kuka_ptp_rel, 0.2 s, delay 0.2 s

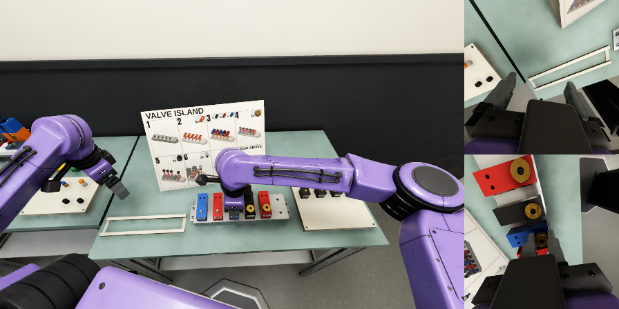R joints 93 9 85 104 -56 -102 -156, 360 74 87, -1 0 -100, -97 -22 1, 23. L joints 135 115 62 132 -35 -146 61, 311 437 148, 0 0 -100, -32 -95 0, 92. Torso joints 718. Base. Head 14 49. Camera 126 20 612, 64 16 -75, 25 -97 0

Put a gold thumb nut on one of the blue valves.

R: PTP_REL {A1 0.10, A2 -0.11, A3 -0.41, A4 -0.20, A5 -0.20, A6 0.51, A7 1.41}
R: GRIP(13.4)
L: PTP_REL {A1 0.08, A2 -0.08, A3 -0.14, A4 -0.12, A5 -0.08, A6 0.07, A7 -0.08}
